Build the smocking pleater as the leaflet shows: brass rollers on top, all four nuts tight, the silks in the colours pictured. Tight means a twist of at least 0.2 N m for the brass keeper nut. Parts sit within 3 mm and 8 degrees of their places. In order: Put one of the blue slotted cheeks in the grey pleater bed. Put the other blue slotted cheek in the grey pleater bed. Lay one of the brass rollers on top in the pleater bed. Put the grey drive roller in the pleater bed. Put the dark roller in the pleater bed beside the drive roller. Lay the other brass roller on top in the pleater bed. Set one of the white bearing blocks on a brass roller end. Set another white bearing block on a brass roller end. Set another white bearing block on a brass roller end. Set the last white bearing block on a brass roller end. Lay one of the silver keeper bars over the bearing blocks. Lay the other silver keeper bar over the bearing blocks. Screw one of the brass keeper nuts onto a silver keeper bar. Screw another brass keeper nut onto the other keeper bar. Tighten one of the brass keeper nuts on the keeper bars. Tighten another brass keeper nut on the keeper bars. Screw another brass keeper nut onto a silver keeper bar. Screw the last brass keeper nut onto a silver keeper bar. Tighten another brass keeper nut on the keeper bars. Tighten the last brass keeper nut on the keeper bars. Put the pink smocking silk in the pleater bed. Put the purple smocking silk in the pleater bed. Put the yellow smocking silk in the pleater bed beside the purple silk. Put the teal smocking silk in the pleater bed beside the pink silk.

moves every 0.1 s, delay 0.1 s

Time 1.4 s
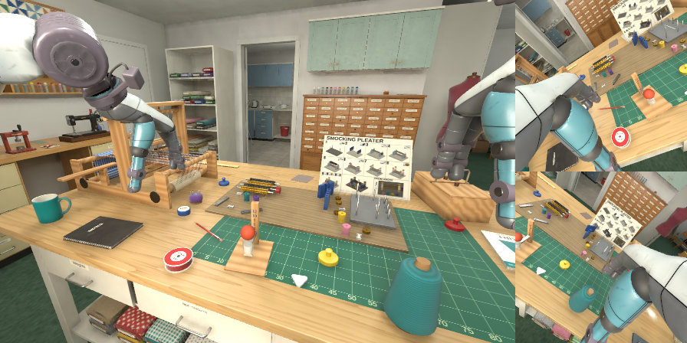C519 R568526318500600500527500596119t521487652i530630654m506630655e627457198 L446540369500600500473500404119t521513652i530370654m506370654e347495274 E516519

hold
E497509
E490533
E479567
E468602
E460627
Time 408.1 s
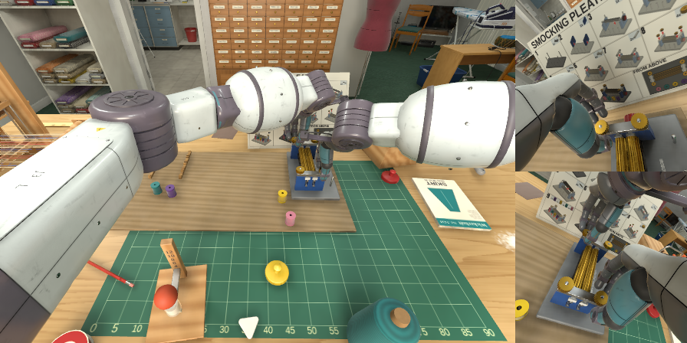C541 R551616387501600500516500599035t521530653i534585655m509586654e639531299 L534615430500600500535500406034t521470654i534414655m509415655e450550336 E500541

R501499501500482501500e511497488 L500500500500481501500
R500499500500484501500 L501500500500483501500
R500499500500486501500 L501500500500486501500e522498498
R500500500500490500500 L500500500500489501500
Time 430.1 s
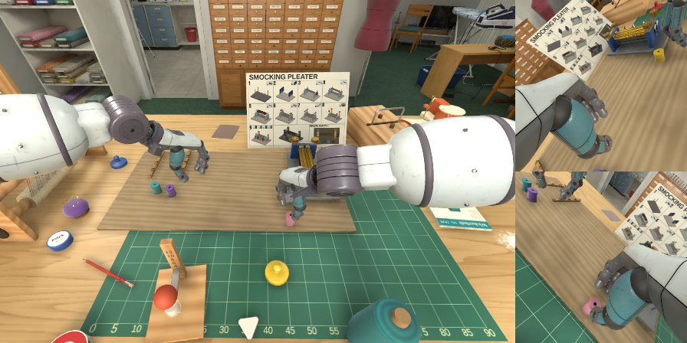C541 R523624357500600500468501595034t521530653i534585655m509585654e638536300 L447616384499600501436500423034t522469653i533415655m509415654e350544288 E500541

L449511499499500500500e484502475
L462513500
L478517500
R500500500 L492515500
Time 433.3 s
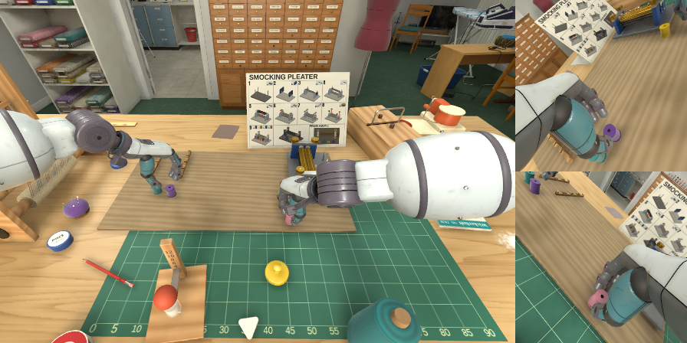C541 R524631356500600501466500594020t521538653i534578655m509578654e639540300 L427623384500600501436500423034t522469653i533415655m509415654e343546276 E500541

R499457500i499494499e504474495 L500500499
R499451500t501511497e504471494
R499451500499499500500e504473493
R501452500i499494498e504474492
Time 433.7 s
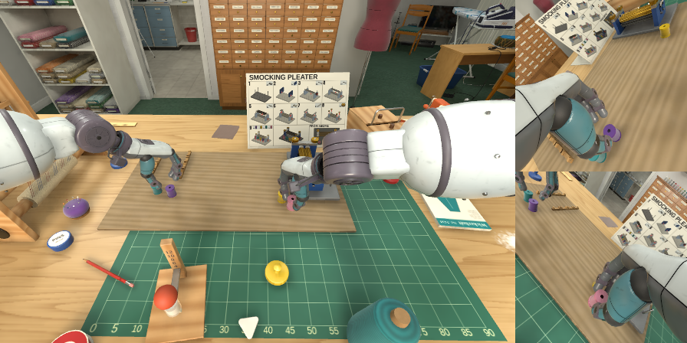C541 R524613356500600501466499594020t521538653i534578655m509578654e640531298 L427623384500600501436500423034t522469653i533415655m509415654e343546276 E500541

R503452503t501512497i499493498m500494498e504475491
R510457509500496500500t501511497i499494498m500495498e508479486
R519464518500492500500t501512497i499493498m500494498e513485481
R531480529499488500500t501511497i499494498m500495498e517494478
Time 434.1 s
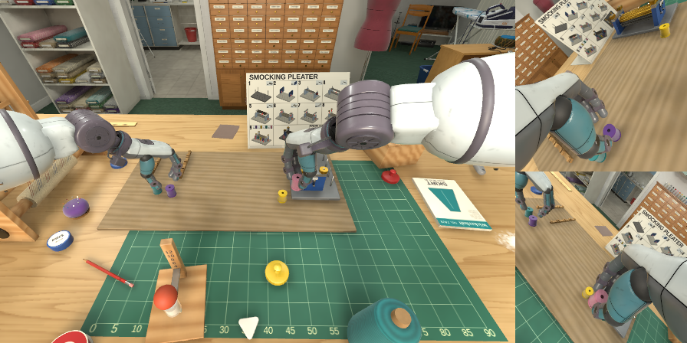C541 R526595358500600501462499593020t521538653i534577655m509578654e643522293 L428623384500600501436500423034t522469653i533415655m509415654e343546276 E500541

R539496535499485500500t501512497m500494498e516504480
R544506540500483500500t502514496i499493498e514509483
R545511540500483501500m499493498e511511487
R545512540500483501500
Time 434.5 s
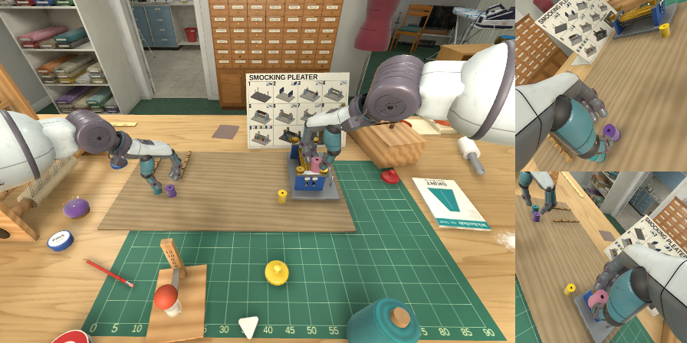C541 R542594372501600500444500583019t521538653i534577655m509578654e649522286 L427624384500600501436500423034t522469653i533415655m509415654e343546276 E500541

R543515539500484500500
R537521534501486500500
R530529527501488500500
R520536517501492500500
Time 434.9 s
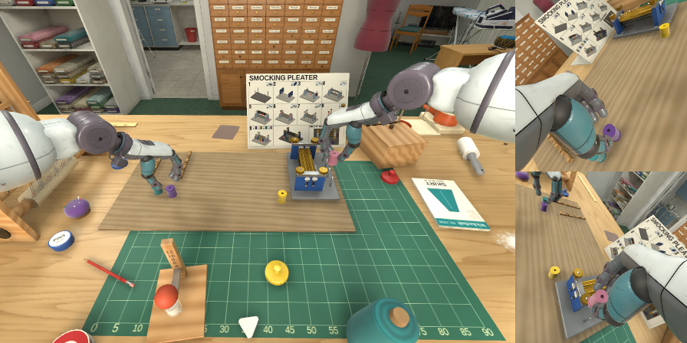C541 R558601387500600500427500569019t521538653i534577655m508578654e650528285 L427624385500600501436500423034t522469653i533415655m509415654e343546277 E500541

R511538509500496499500e497515507
R504533503e497510506
R501524501t501512497m500494498e498507504
R500511501501500500500t501510498i499494498m500495498e499503501
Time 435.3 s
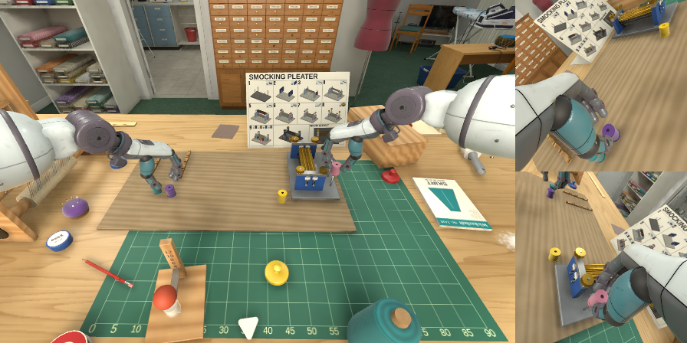C541 R562614390500600499424501565019t521538653i534577655m508578654e649534287 L427623384500600500436500423034t522469653i533415655m509415654e343546276 E500541

hold
hold
hold
hold
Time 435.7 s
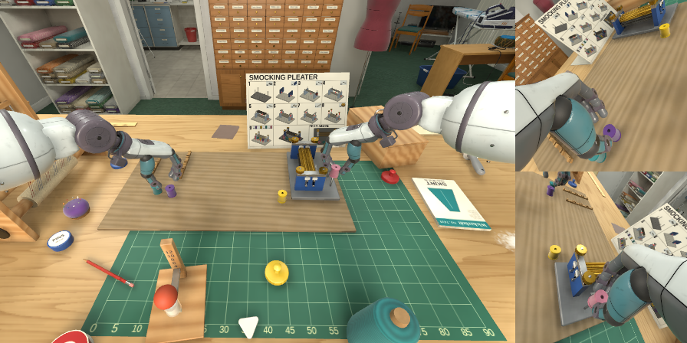C541 R562617391500600500424500565020t521537653i534577654m509578654e649535288 L427623384500600501436500423034t522469653i533415655m509415654e343546276 E500541

hold
R500502501
R499505501
R499507501
R500507500
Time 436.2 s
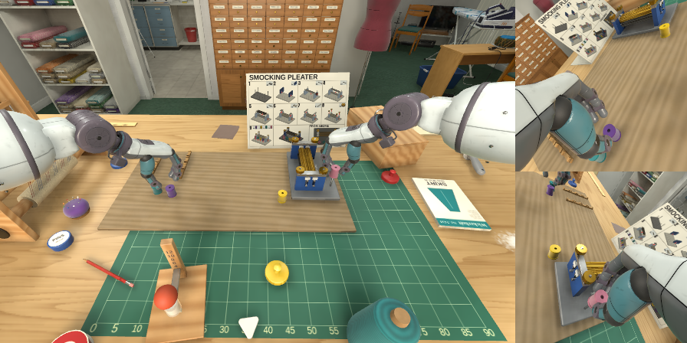C541 R562617391500600500424500565020t521537653i534577654m509578654e649536288 L428623384500600501436500423034t522469653i533415655m509415654e343546276 E500541

R500506500
R500505500
R500503500
hold
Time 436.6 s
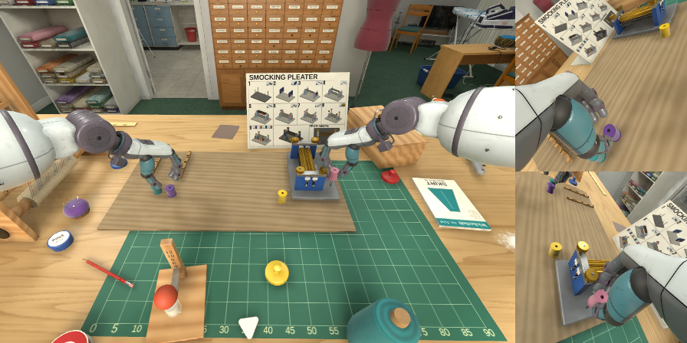C541 R562620391500600500424500565020t521537653i534577654m509578654e649537288 L428623384500600501436500423034t522469653i533415655m509415654e343546276 E500541

hold
R500508500
R500515500
R500519500
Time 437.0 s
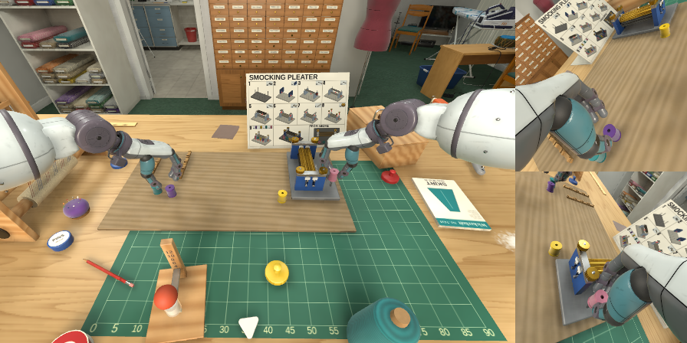C541 R562622391500600500424500565020t521537653i534577654m509578654e649537288 L427623384500600501436500423034t522469653i533415655m509415654e343546276 E500541

R501517501e498505503
R501514501e498503503
R500511500e498502503
hold
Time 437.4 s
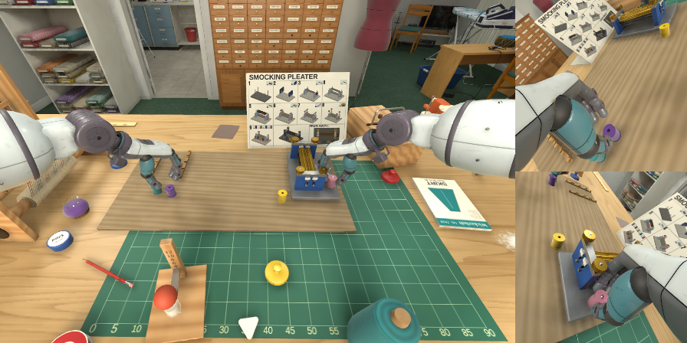C541 R562628391500600500424500565020t521537653i534577654m509578654e648539289 L428623384500600501436500423034t522469653i533415655m509415654e343546276 E500541

R500502500
Rt502513497
Rt502512497
Rt503513496m500495498
Rt503515496i498493498m500494498 L500504501
L500510503
